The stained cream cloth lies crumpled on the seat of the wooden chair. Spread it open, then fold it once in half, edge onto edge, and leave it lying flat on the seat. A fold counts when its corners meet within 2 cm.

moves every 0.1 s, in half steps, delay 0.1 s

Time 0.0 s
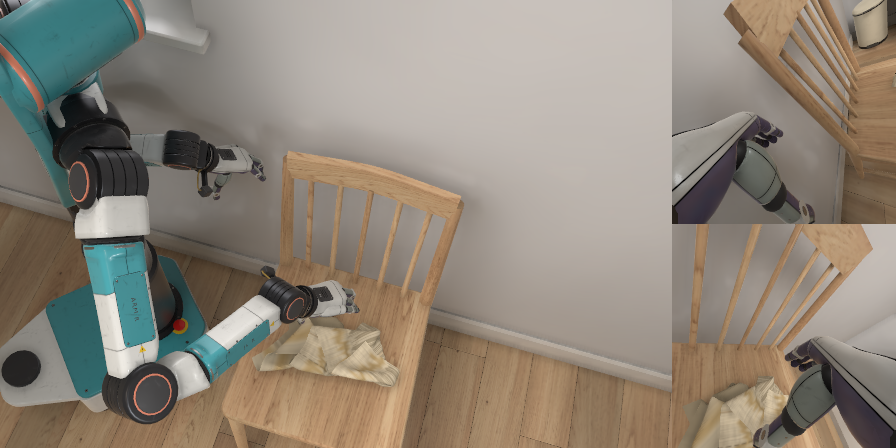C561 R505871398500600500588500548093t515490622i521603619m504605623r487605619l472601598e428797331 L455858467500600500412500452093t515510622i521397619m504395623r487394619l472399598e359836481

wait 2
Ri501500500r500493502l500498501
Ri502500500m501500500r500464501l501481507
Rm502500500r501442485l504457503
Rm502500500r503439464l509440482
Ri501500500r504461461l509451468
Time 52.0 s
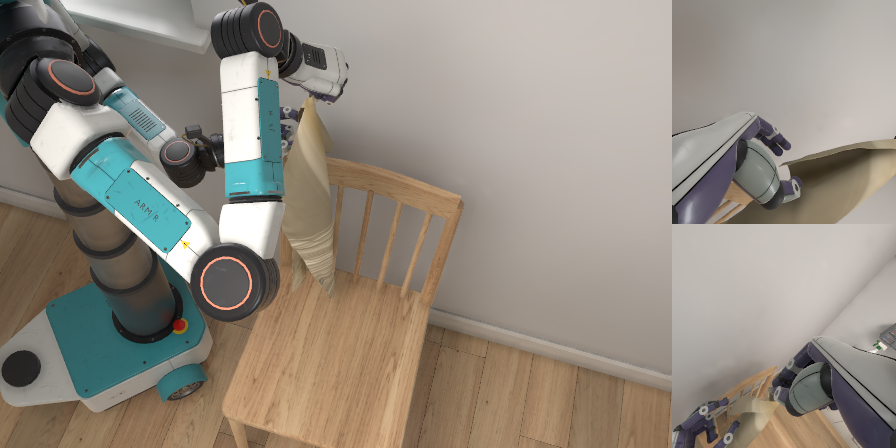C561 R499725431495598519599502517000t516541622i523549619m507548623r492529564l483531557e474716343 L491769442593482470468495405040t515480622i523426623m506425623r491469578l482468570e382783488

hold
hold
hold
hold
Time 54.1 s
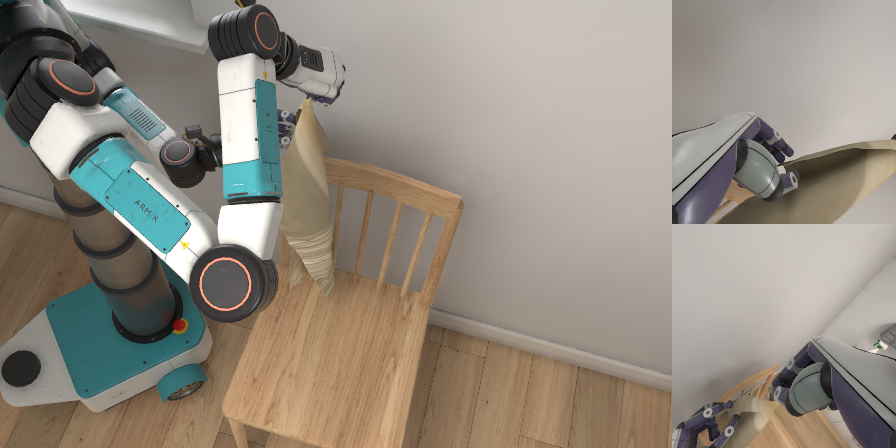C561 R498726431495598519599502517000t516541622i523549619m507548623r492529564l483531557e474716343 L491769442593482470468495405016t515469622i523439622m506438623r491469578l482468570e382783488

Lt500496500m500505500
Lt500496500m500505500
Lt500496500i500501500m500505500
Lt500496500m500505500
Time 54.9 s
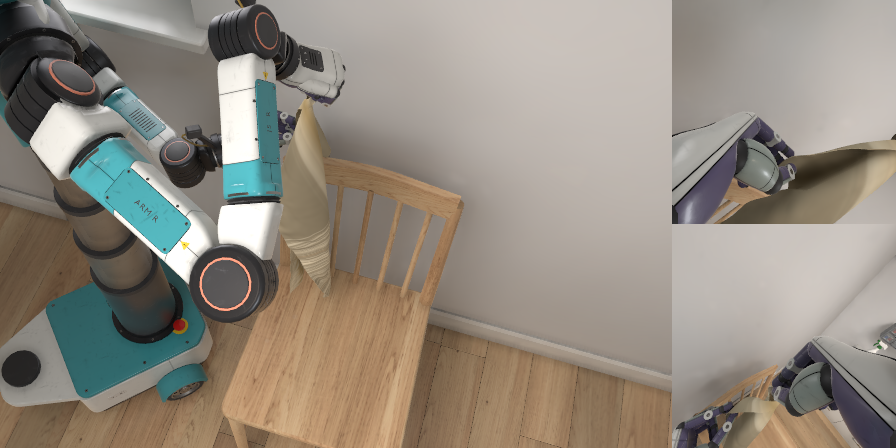C561 R498726431495598519599502517000t516541622i523549619m507548623r492529564l483531557e474716343 L491769442593482470468495405001t515461622i523441622m506449623r491469578l482468570e382783488

Lt499494500i500498501
Lt499493499
Lt499492499i500501500
Lt499496498i500504499m500504498
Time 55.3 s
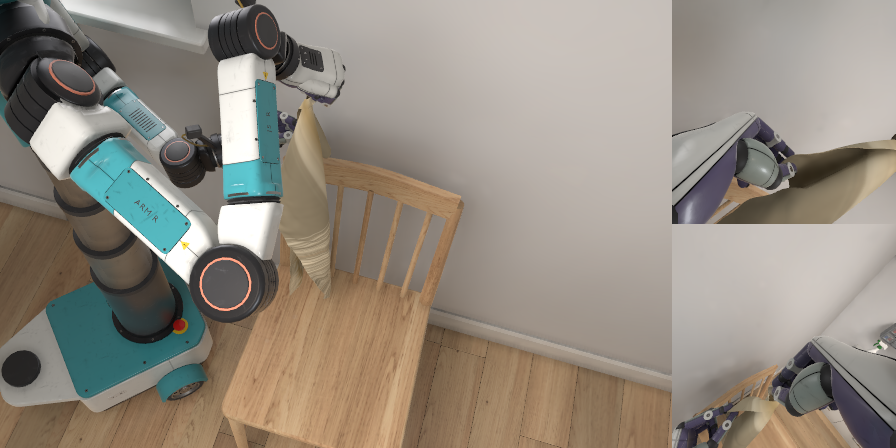C561 R498726431495598519599502517000t516541622i523549619m507548623r492529564l483531557e474716343 L491769442593482470468495405000t516460624i523442622m506449625r491469578l482468570e382783488

hold
Li500504499
Li500504499
Lt499497499i500504499
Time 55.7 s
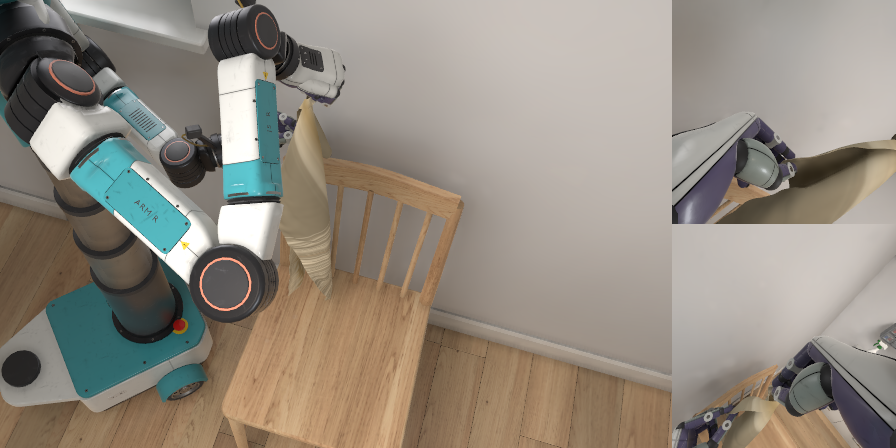C561 R498726431495598519599502517000t516541622i523549619m507548623r492529564l483531557e474716343 L491769442593482470468495405000t516460623i524446621m507449625r491469578l482468570e382783488

Li500504499
Lt499494498i500501500m499505498
Lt500487495i499504499m499508496r500501497l501500499
Lt501480491i498507497m499512494r500501496l502501496
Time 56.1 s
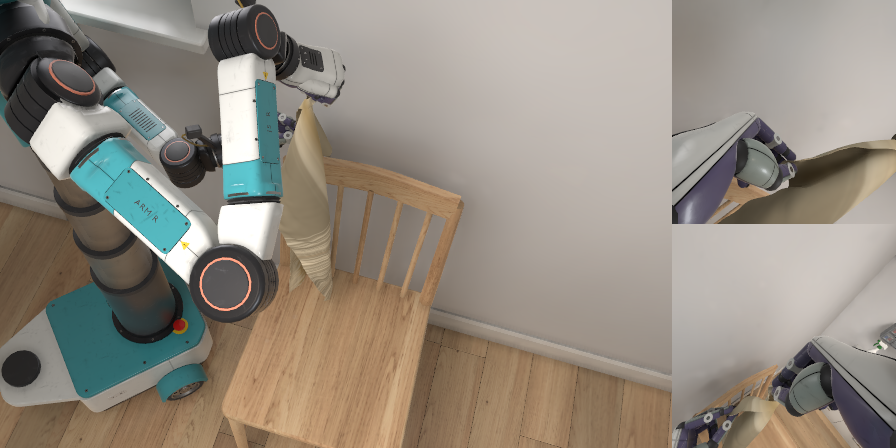C561 R498726431495598519599502517000t516541622i523549619m507548623r492529564l483531557e474716343 L491769442593482470468495405000t516460623i524448620m506449625r491469578l482468570e382783488

Lt502478490i497508497m498513493r500501496
Lr500501496l502501496
Lr500501496l502500496
Lr500501496l501500496
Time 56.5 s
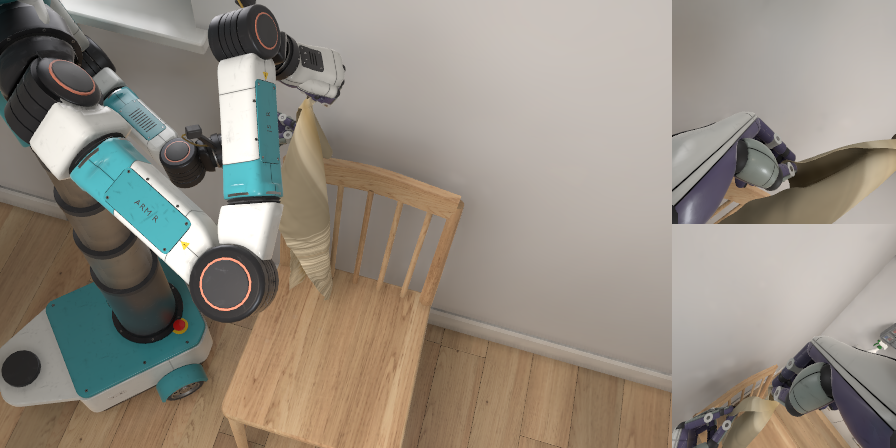C561 R498726431495598519599502517000t516541622i523549619m507548623r492529564l483531557e474716343 L491769442593482470468495405000t516460623i523448620m508450624r491470574l483469565e382783488

Lr500501496l501501496
Lr500501496l500501496
Lr500501496
Lr500501496
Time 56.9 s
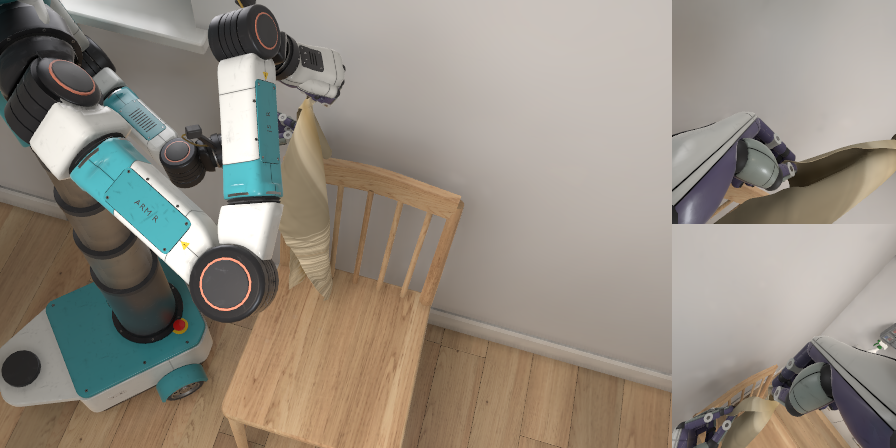C561 R498726431495598519599502517000t516541622i523549619m507548623r492529564l483531557e474716343 L491769442593482470468495405000t516460623i523448620m508450624r492471569l483470559e382783488

Lr500500496l500499499
Lr500500496l501499499
hold
Lr500500497l500499499
Lr500500497
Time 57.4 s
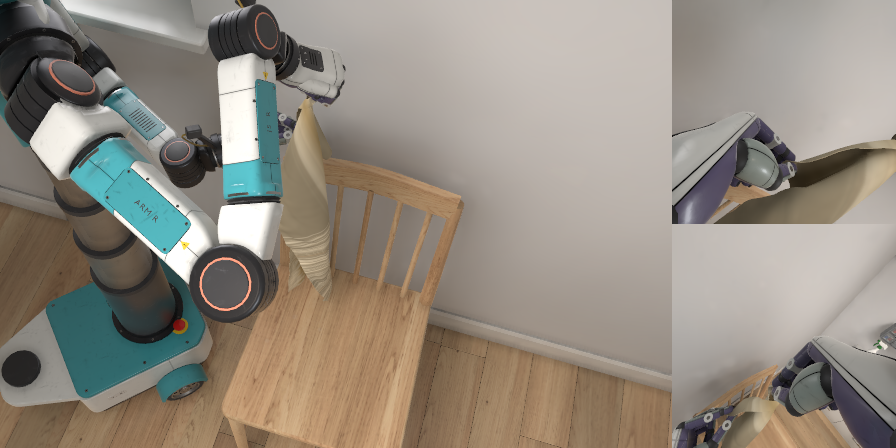C561 R498726431495598519599502517000t516541622i523549619m507548623r492529564l483531557e474716343 L491769442593482470468495405000t516460623i523448620m508450624r492472566l484469557e382783488

hold
hold
hold
hold
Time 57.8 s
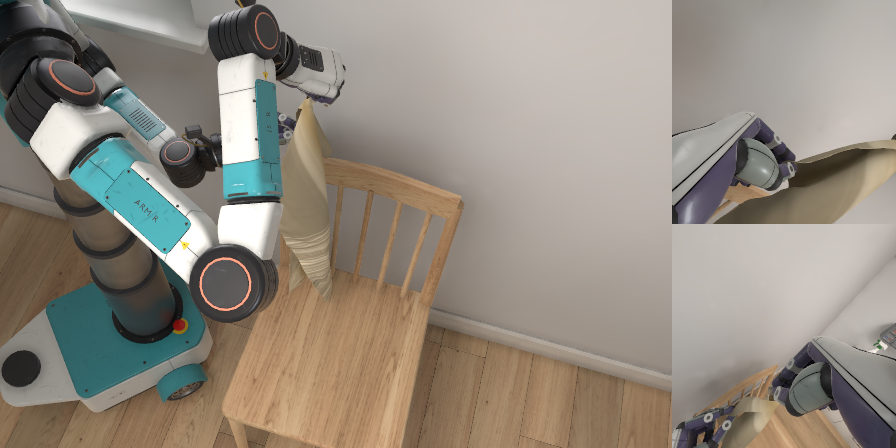C561 R498726431495598519599502517000t516541622i523549619m507548623r492529564l483531557e474716343 L491769442593482470468495405000t516460623i523448620m508450624r492472564l483469556e382783488

hold
hold
hold
hold
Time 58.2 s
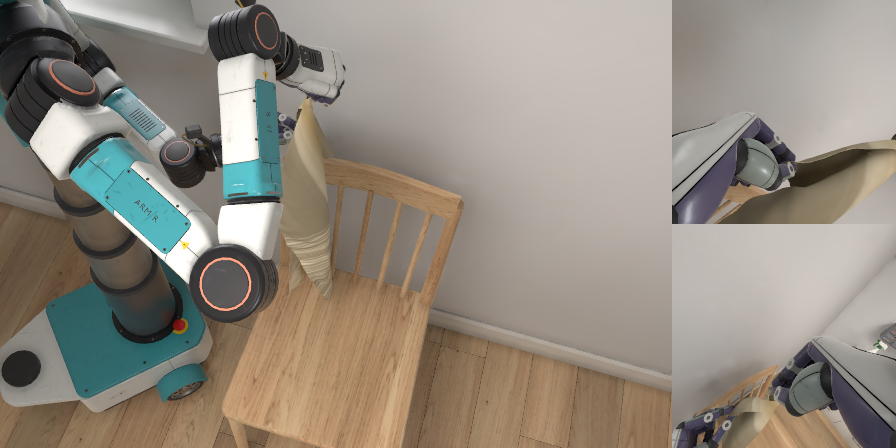C561 R498726431495598519599502517000t516541622i523549619m507548623r492529564l483531557e474716343 L491769442593482470468495405000t516460623i523448620m508450624r492472564l483469556e382783488

hold
hold
hold
hold
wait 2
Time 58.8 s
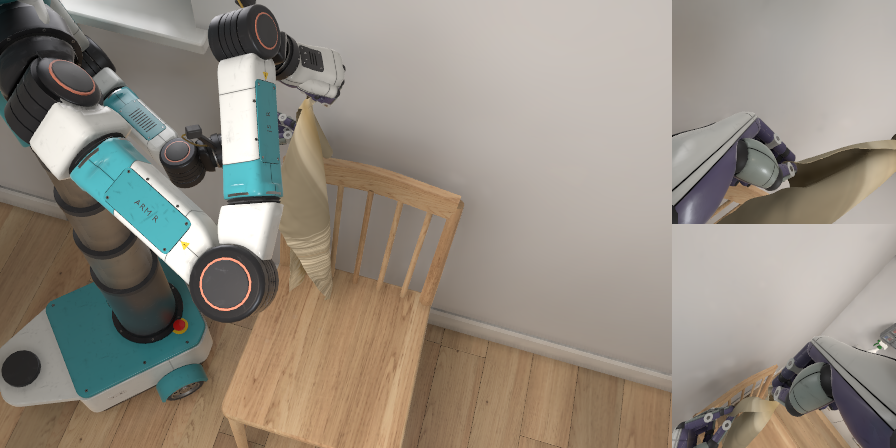C561 R498726431495598519599502517000t516541622i523549619m507548623r492529564l483531557e474716343 L491769442593482470468495405000t516460623i523448620m508450624r492472564l483469556e382783488

R500496500 L498496499e504494505
R498484499e500486500 L498484499e504482505
R498470499e499472502 L500470500e501468503
R497458501e501462503 L500458500e500460500
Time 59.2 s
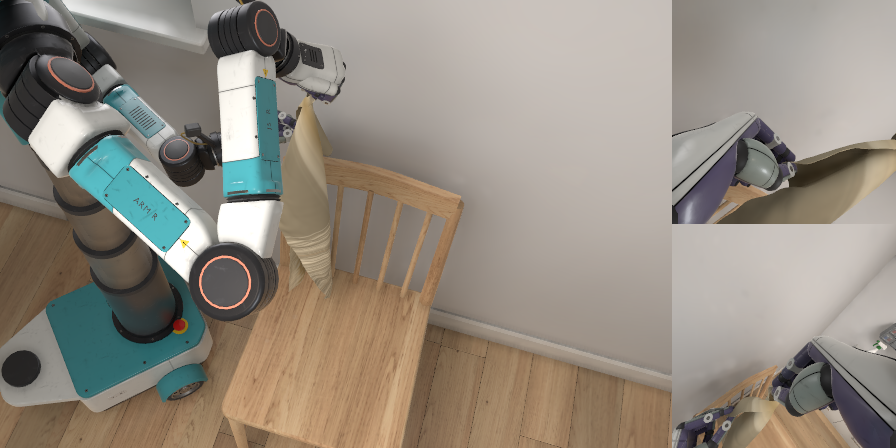C561 R498724431495598519599502517000t516541622i523549619m507548623r492529564l483531557e474715343 L491767442593482470468495405000t516460623i523448620m508450624r492472564l483469556e383781488

R500448500e506460506 L500448500e500458500
R500450500e506462506 L500448500e499460502
R499456502e502462504 L499458502e499460502
R499458502e501462503 L499460502e497460501
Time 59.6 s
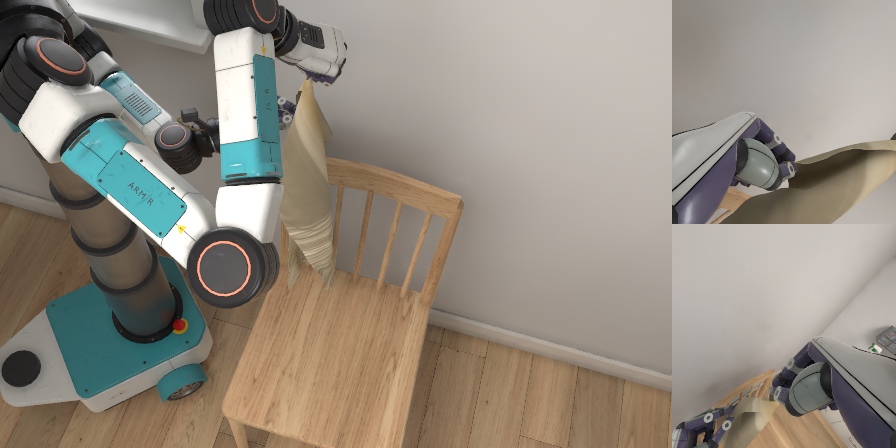C561 R498713431495598519599502517000t516541622i523549619m507548623r492529564l483531557e474706344 L491756442593482470468495405000t516460623i523448620m508450624r492472564l483469556e383772488

R500460500e500462500 L498460499e498460499
R498462499e498462499 L498460499e500460500
R498462499e498462499 L500462500e499460502
R500460500e500462500 L500462500e499460502
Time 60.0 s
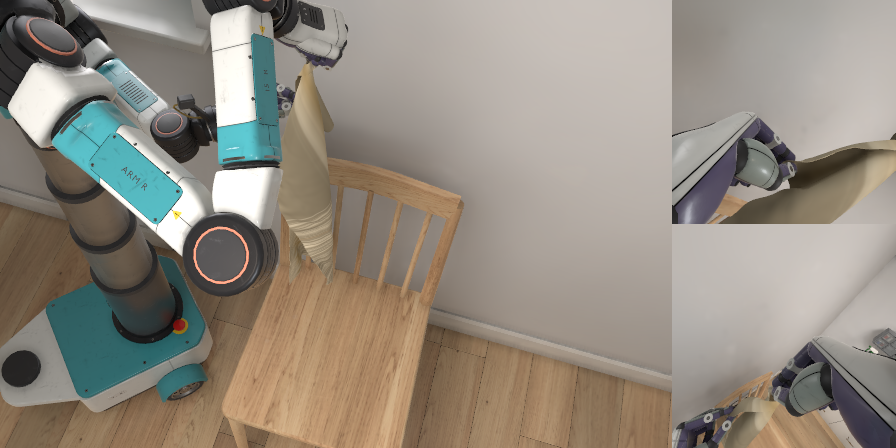C561 R498704431495598519599502517000t516541622i523549619m507548623r492529564l483531557e474698344 L491748442593482470468495405000t516460623i523448620m508450624r492472564l483469556e383763488

R499466502e498464499 L500466500e499460502
R499480502e495472497 L500478500e499468502
R498492499e497488498
L498500499
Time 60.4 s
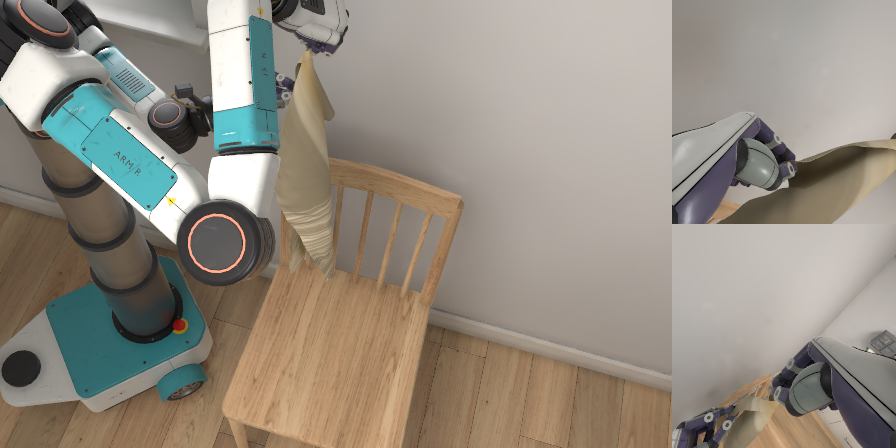C561 R498699431495598519599502517000t516541622i523549619m507548623r492529564l483531557e474690344 L491742442593482470468495405000t516460623i523448620m508450624r492472564l483469556e383755488

hold
hold
hold
hold
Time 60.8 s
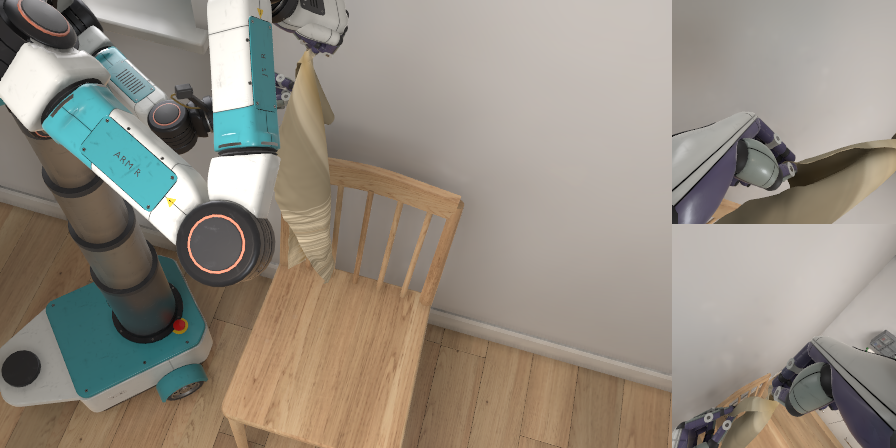C561 R498699431495598519598502517000t516541622i523549619m507548623r492529564l483531557e474690344 L491742442593482470468495405000t516460623i523448620m508450624r492472564l483469556e383755488

hold
hold
hold
hold
hold
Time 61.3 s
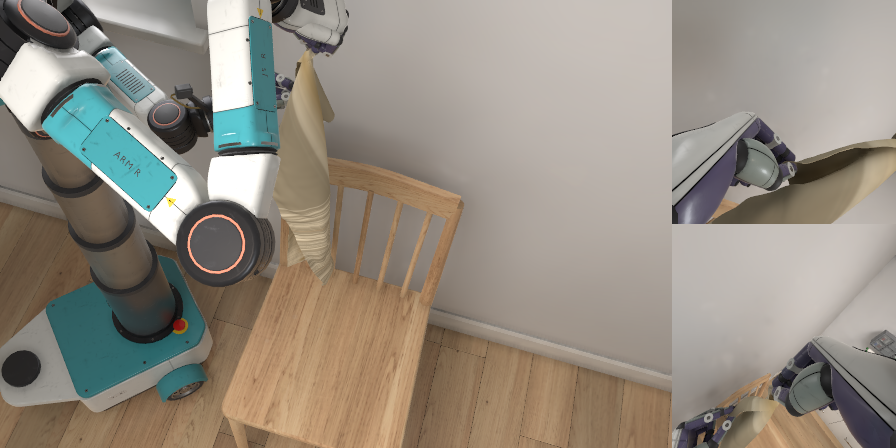C561 R498699431495598519599502517000t516541622i523549619m507548623r492529564l483531557e474690344 L491742442593482470468495405000t516460623i523448620m508450624r492472564l483469556e383755488

hold
hold
hold
hold
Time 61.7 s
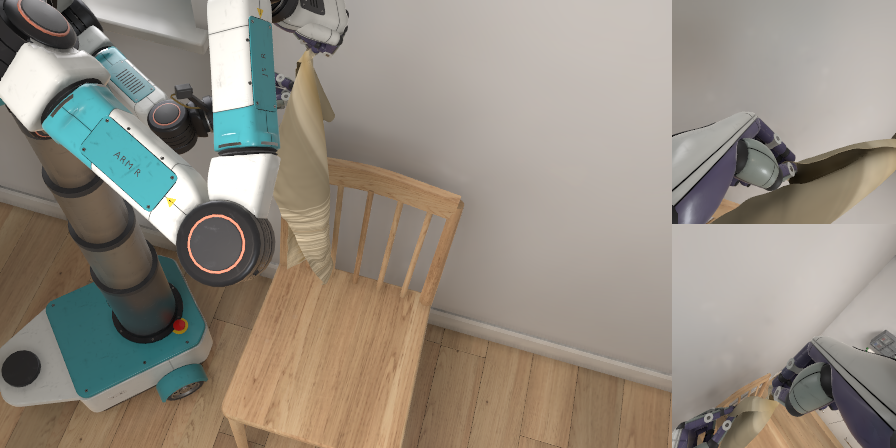C561 R498699431495598519599502517000t516541622i523549619m507548623r492529564l483531557e474690344 L491742442593482470468495405000t516460623i523448620m508450624r492472564l483469556e383755488

hold
hold
hold
hold
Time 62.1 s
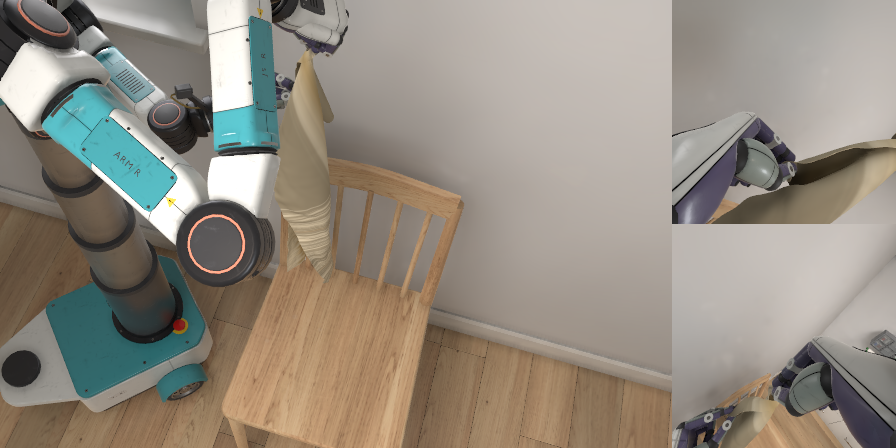C561 R498699431495598519599502517000t516541622i523549619m507548623r492529564l483531557e474690344 L491742442593482470468495405000t516460623i523448620m508450624r492472564l483469556e383755488

hold
hold
hold
hold
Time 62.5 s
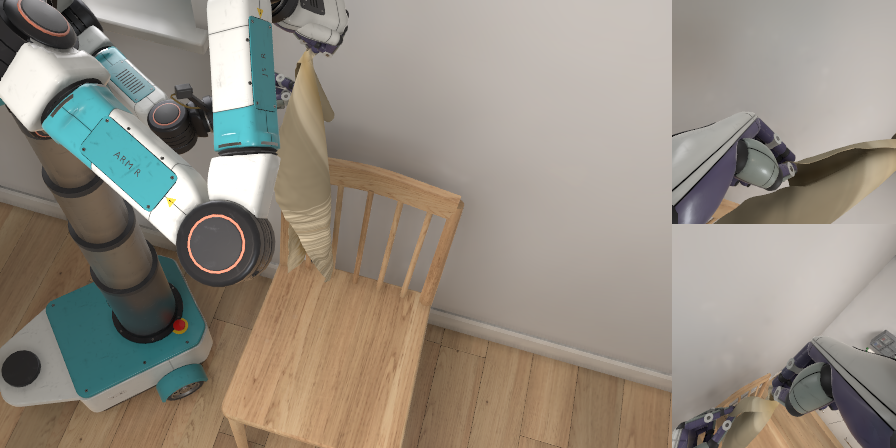C561 R498699431495598519599502517000t516541622i523549619m507548623r492529564l483531557e474690344 L491742442593482470468495405000t516460623i523448620m508450624r492472564l483469556e383755488

hold
hold
hold
hold
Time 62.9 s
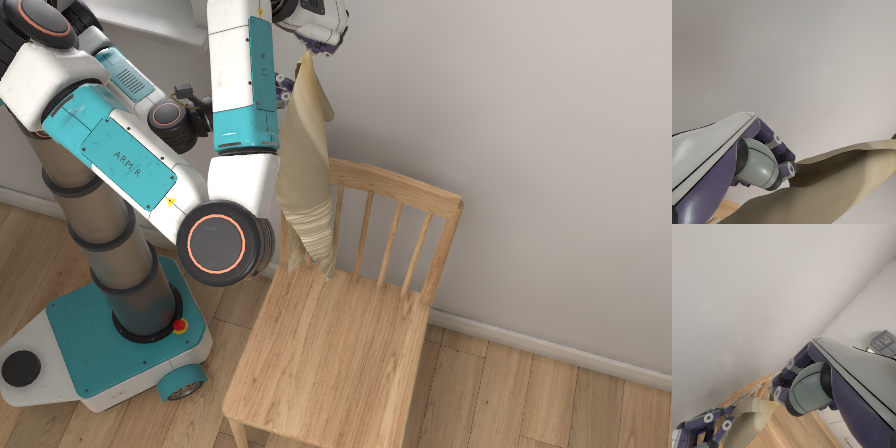C561 R498699431495598519599502517000t516541622i523549619m507548623r492529564l483531557e474690344 L491742442593482470468495405000t516460623i523448620m508450624r492472564l483469556e383755488

hold
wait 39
R503500499 L500498500499502502500
R513506494499496494500 L499498497496504502500
R523512487497490491500 L501498496492504504500
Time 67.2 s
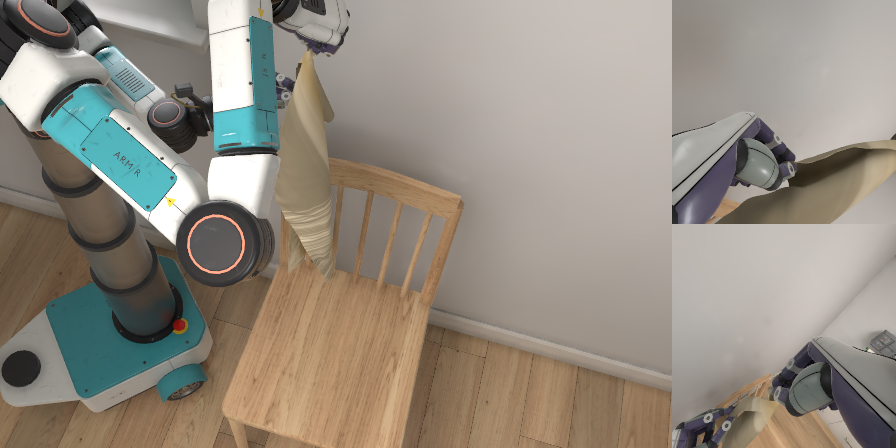C561 R499699431495598519598501518000t516541622i523549619m507548623r492529564l483531557e474690344 L491742441593482469467494406000t516460623i523448620m508450624r492472564l483469556e383755488

R529516481498488489500 L500498493491506506500
R534516482499488487500 L501496491490506508500
R537518481497488486500 L500496493490506508500
R538518482497488486500 L502496494489506509500
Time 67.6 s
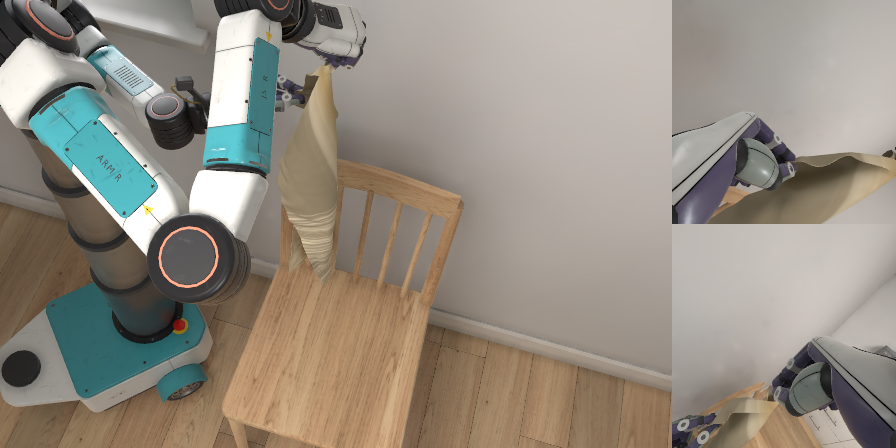C561 R506703427503599517596493526000t516541622i523549619m507548623r492529564l483531557e467686336 L491741440593484466464485408000t516460623i523448620m508450624r492472564l483469556e382755488

R537518481497486486500 L502496494489508509500
R538520480497486486500 L501496491488508507500
R537522481497488486500 L501496491488506507500
R536522483500488486500 L502496494490506508500
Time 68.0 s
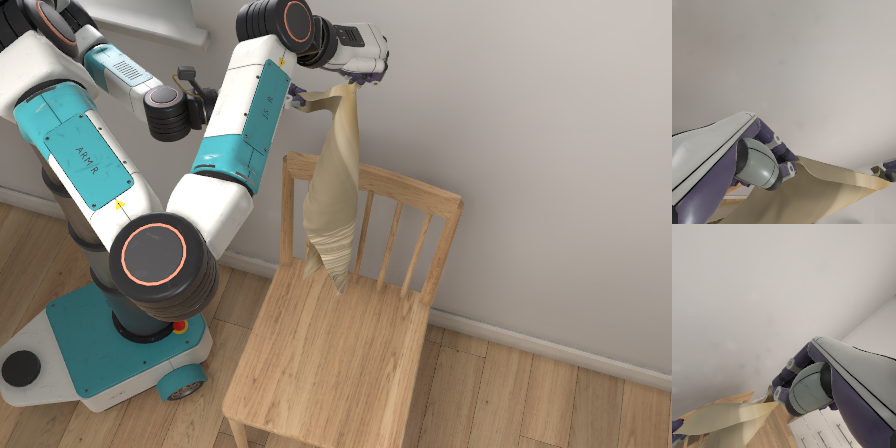C561 R515707422511598515592484536000t516541622i523549619m507548623r492529564l483531557e460676329 L491741438592487463460475412000t516460623i523448620m508450624r492472564l483469556e381755487

R533526483500488486500 L500496493490508508500
R528530483500488486500 L500498493490508508500
R523534487501488484500 L500498493490506508500
R521538487501488484500 L501496491490506508500
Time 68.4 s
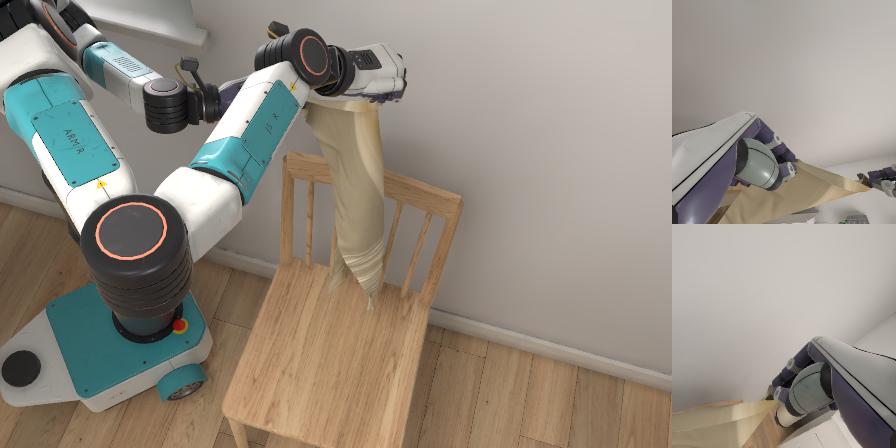C561 R522714419520597516586475545000t516541622i523549619m507548623r492529564l483531557e456664326 L492741436590489459457466416000t516460623i523448620m508450624r492472564l483469556e381755487

R519542489503488485500 L503496492490506508500
R519544489503488485500 L502496494491506506500
R518544488503488485500 L502496494491506506500
R518542488503488485500 L500498493490506508500
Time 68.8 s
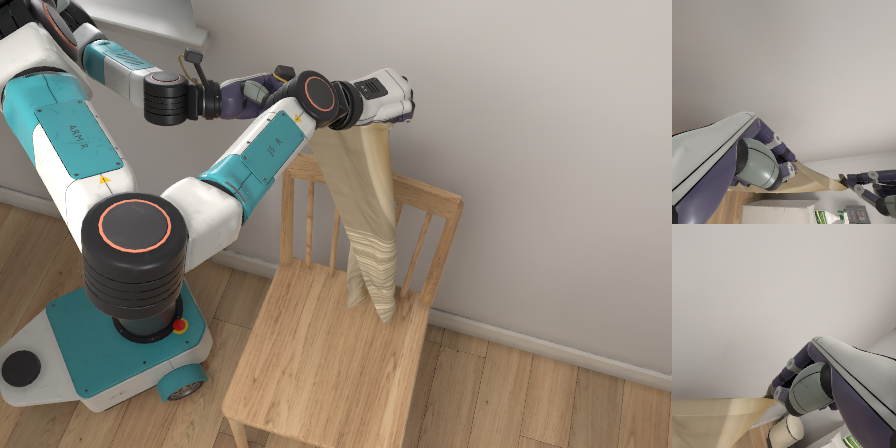C561 R527723417530593520577464552000t516541622i523549619m507548623r492529564l483531557e455662326 L492740434589491455456457421000t516460623i523448620m508450624r492472564l483469556e381755487

R517542489501488484500 L500496493490506508500
R517542489501488484500 L502496494491506506500
R517540489503490485500 L502498494491506506500
R516538491502490487500 L501498496491506506500
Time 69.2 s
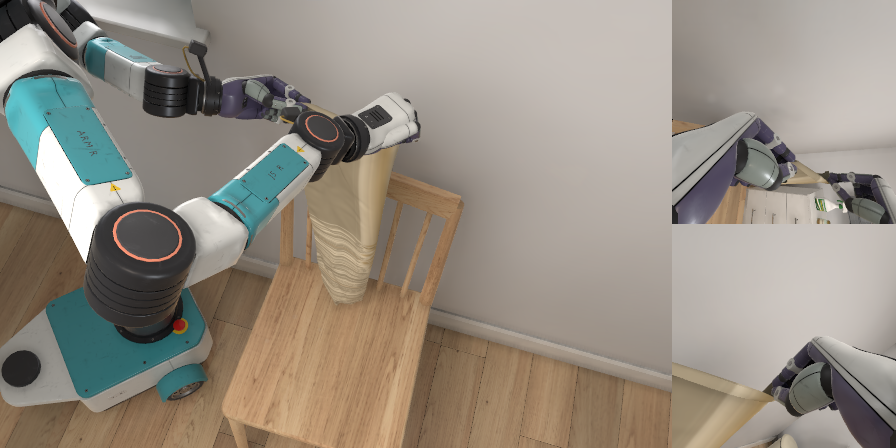C561 R531732414538589524568455558000t516541622i523549619m507548623r492529564l483531557e455667326 L493739433587492452455449427000t516460623i523448620m508451624r492472564l483469556e382755487

R513530492501492488500 L499498497492504504500
R512522493501494491500 L499498497495502504500
R505512496t502518492
hold
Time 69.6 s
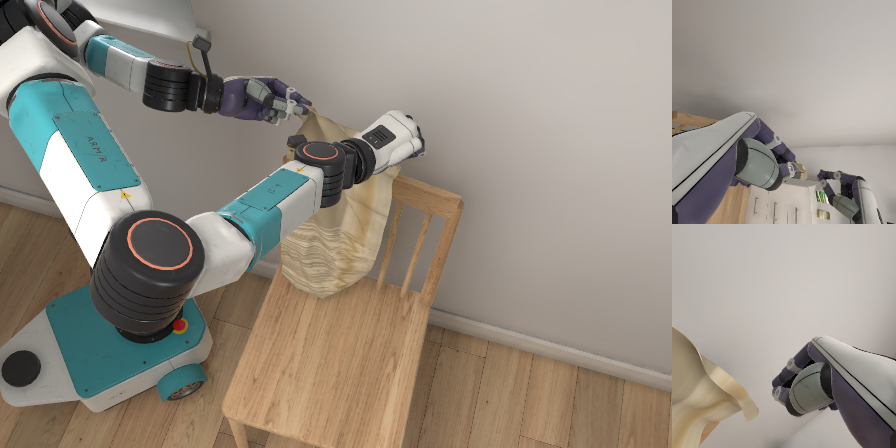C561 R534739413543586528561450561000t516542622i523549619m506547622r492529564l483531557e456672326 L493739432586493450455444430000t516460623i523448620m508451624r492472564l483469556e382755487

hold
Rt500509496i500499499m499500498r499500500l501500502
Rr499501501l501500503
Rt501511496i499498499m499499498r499501502l501500504
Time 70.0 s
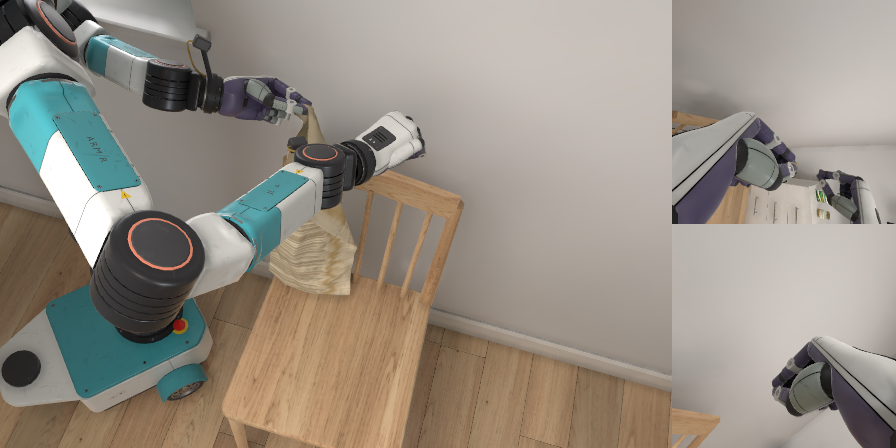C561 R534739413543586528561450561000t516542622i523549620m506548622r492529564l483531557e456672326 L493739432586493450455444430000t516460623i523448620m508451624r492472564l483469556e382755487

Rt501512495i498496499m500496498r500500498l501500501
Rt500503499i499499500m501500500l500500498
Rt500503499r500500498l501500501
Rt500503499i500499500m499500500r500500501l501500503
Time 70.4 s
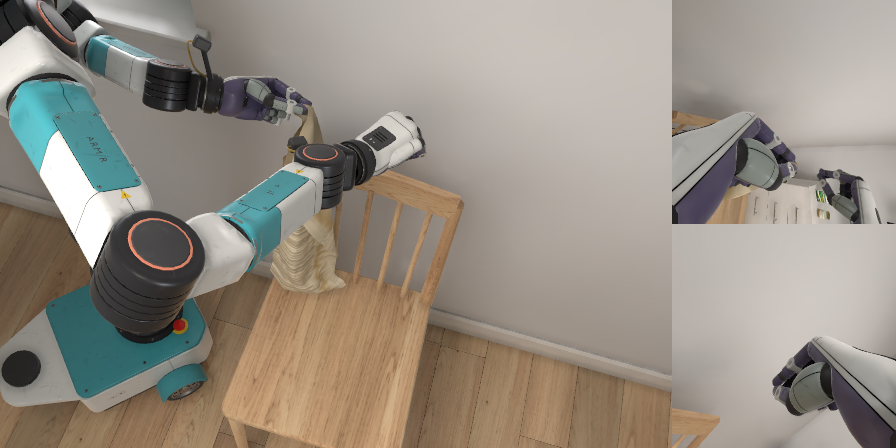C561 R534739413543586528561450561000t516543622i523551620m506550622r492529565l483531557e456672326 L493739432586493450455444430000t516460623i523448620m508451624r492472564l483469556e382755487

Rr500501503l501500505
Rr499500503l500500505
Rt500503498
hold
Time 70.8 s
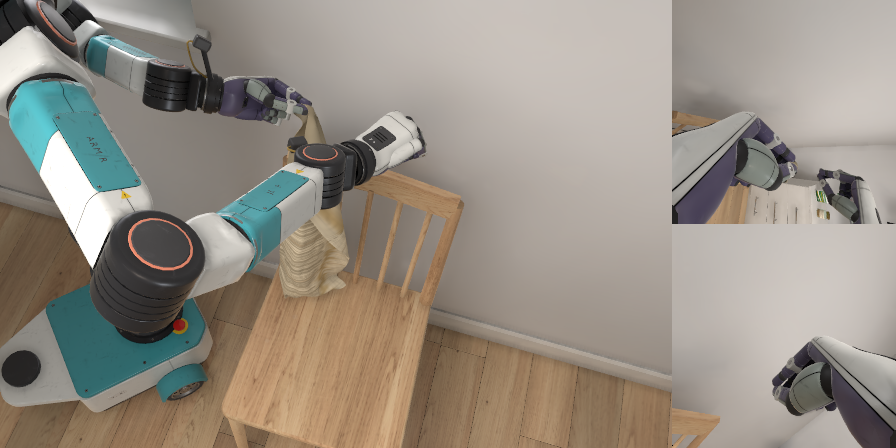C561 R534739413543586528561450561000t515542622i523551620m505550622r492529569l483531561e456672326 L493739432586493450455444430000t516460623i523448620m508451624r492472564l483469556e382755487

Rm501499499
hold
Rr500501500l501500502
Rm500499500
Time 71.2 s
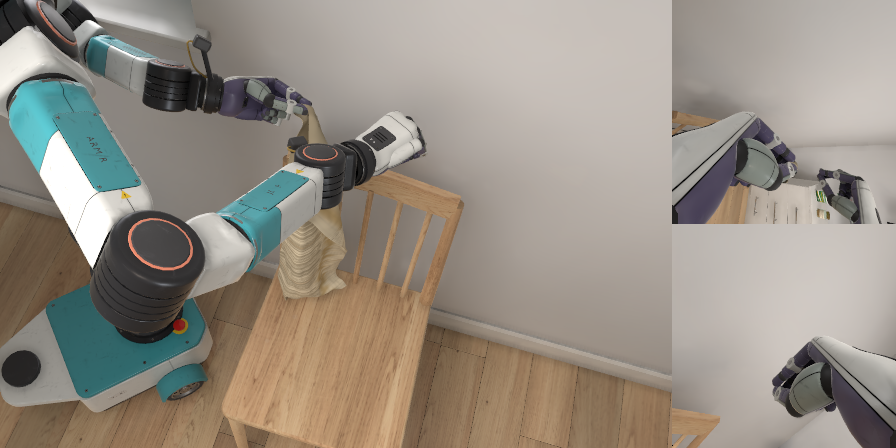C561 R534739413543586528561450561000t516542621i523551620m506550622r491529570l482531562e456672326 L493739432586493450455444430000t516460623i523448620m508451624r492472564l483469556e382755487

Rr500500499
hold
hold
Rr500500499
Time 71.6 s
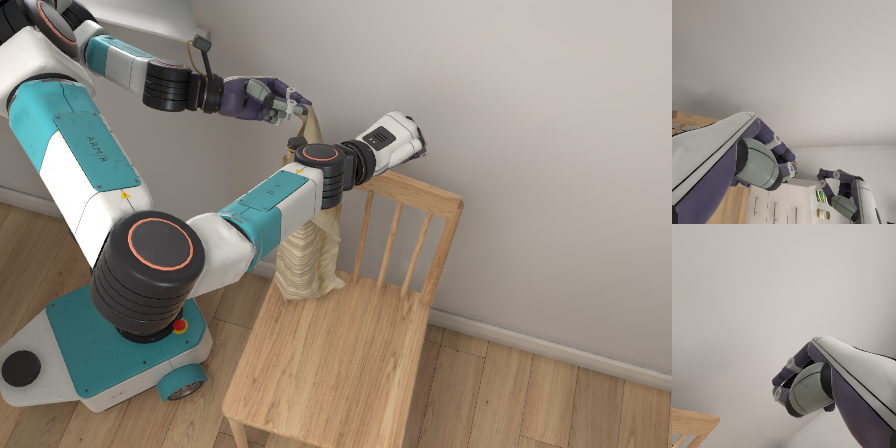C561 R534739413543586528561450561000t516542621i523551620m506550622r492530571l483531563e456672326 L493739432586493450455444430000t516460623i523448620m508451624r492472564l483469556e382755487

hold
hold
hold
hold
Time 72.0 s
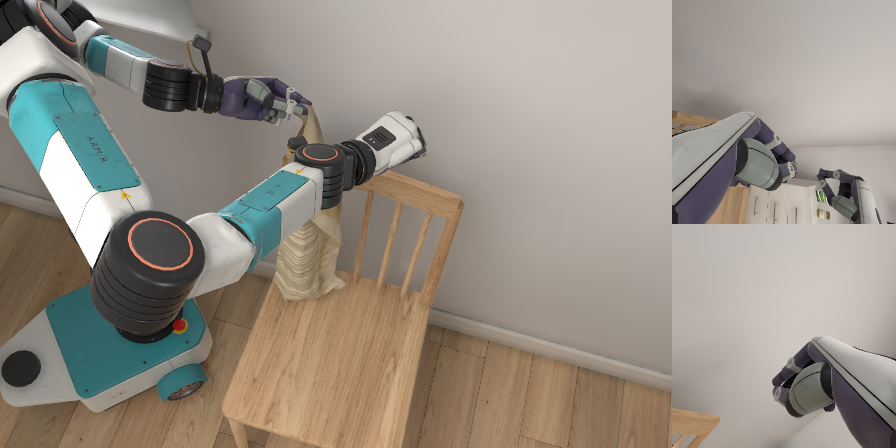C561 R534739413543586528561450561000t516542621i523551620m506550622r492530571l483531563e456672326 L493739432586493450455444430000t516460623i523448620m508451624r492472564l483469556e382755487

hold
hold
hold
Rt500504499i500498499
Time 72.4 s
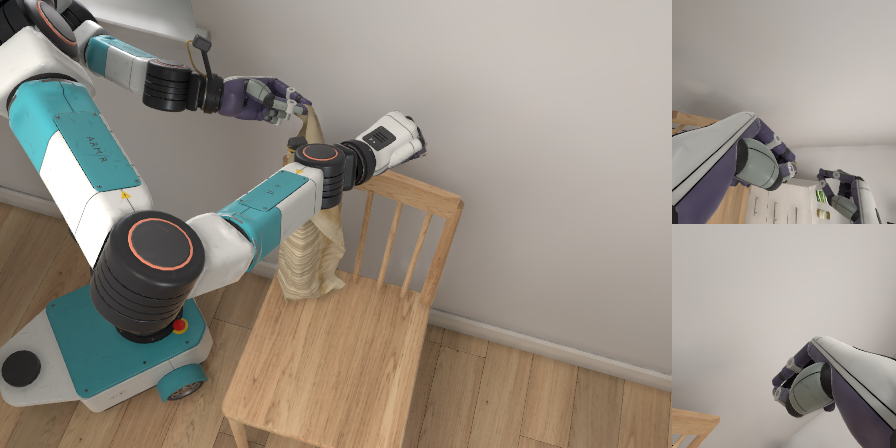C561 R534739413543586528561450561000t516542621i523551620m506550622r492530571l483531563e456672326 L493739432586493450455444430000t516460623i523448620m508451624r492472564l483469556e382755487

hold
hold
hold
Ri499499500
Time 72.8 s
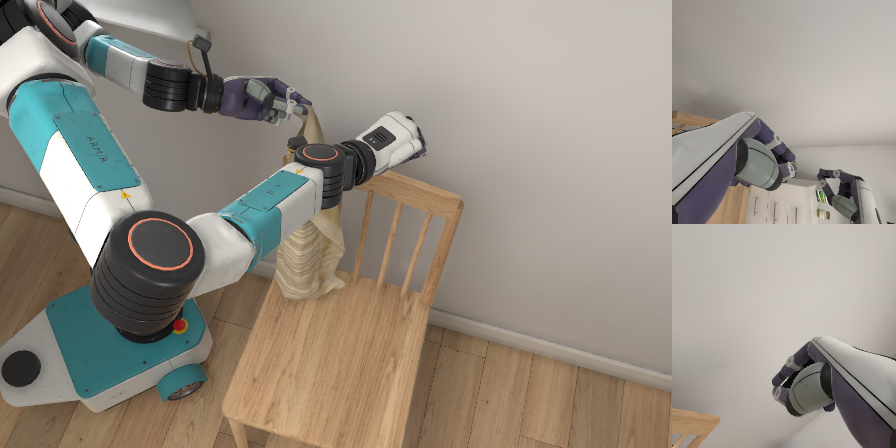C561 R534739413543586528561450561000t516542622i524551620m506550622r492530571l483531563e456672326 L493739432586493450455444430000t516460623i523448620m508451624r492472564l483469556e382755487

hold
Lm497511494
hold
hold
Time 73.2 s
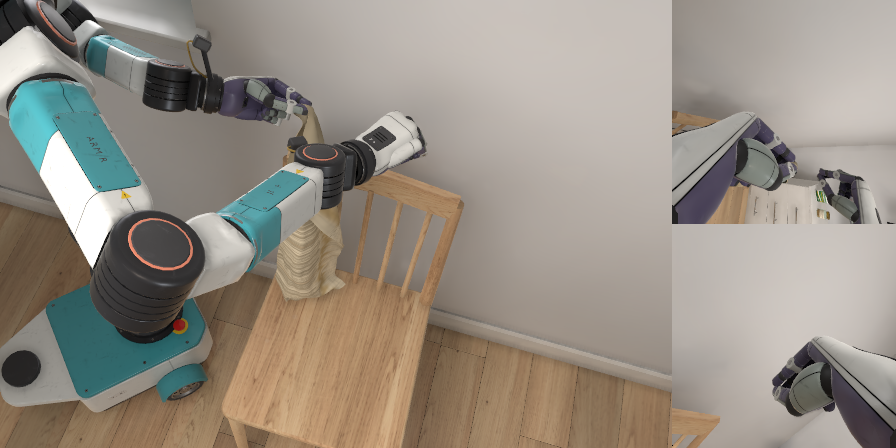C561 R534739413543586528561450561000t516542622i523551620m506550622r492530571l483531563e456672326 L493739432586493450455444430000t516460623i523448620m507451624r492472564l483469556e382755487

Lm498511494
hold
hold
hold
hold
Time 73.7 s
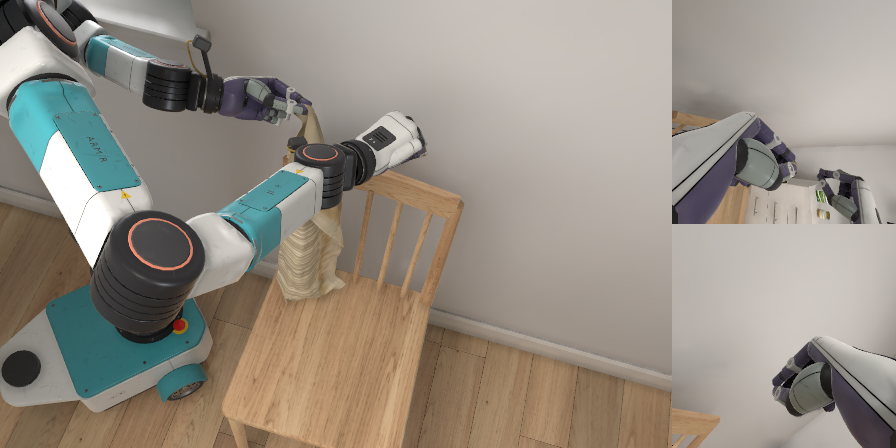C561 R534739413543586528561450561000t516542622i523551620m506550622r492530571l483531563e456672326 L493739432586493450455444430000t516460623i523448620m508451624r492472564l483469556e382755487

hold
hold
hold
hold
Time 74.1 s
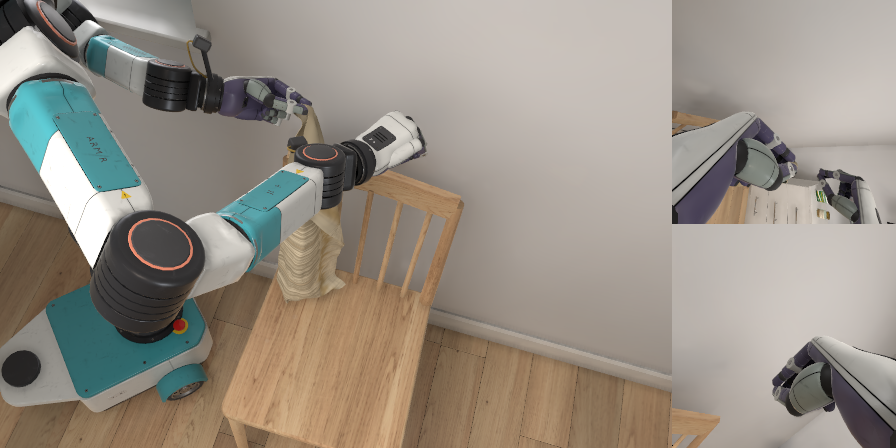C561 R534739413543586528561450561000t516542622i523551620m506550622r492530571l483531563e456672326 L493739432586493450455444430000t516460623i523448620m508451624r492472564l483469556e382755487

hold
hold
hold
hold
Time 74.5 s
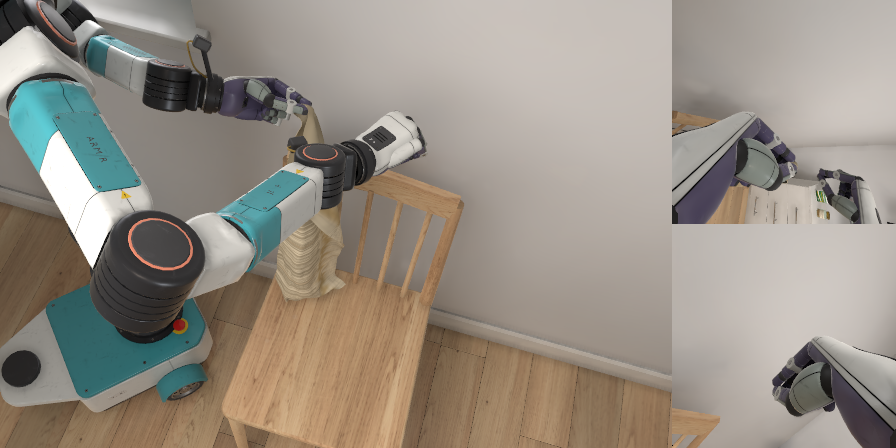C561 R534739413543586528561450561000t516542622i523551620m506550622r492530571l483531563e456672326 L493739432586493450455444430000t516460623i523448620m508451624r492472564l483469556e382755487

hold
hold
hold
hold
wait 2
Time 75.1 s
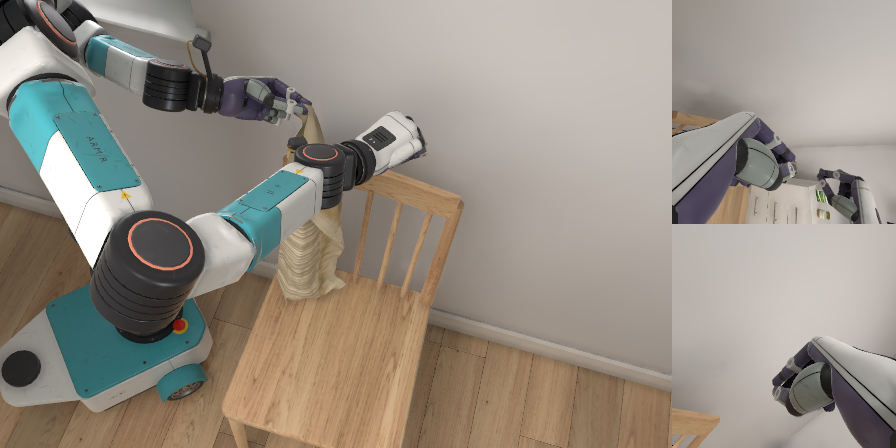C561 R534739413543586528561450561000t516542622i523551620m506550622r492530571l483531563e456672326 L493739432586493450455444430000t516460623i523448620m508451624r492472564l483469556e382755487

hold
hold
hold
hold
hold
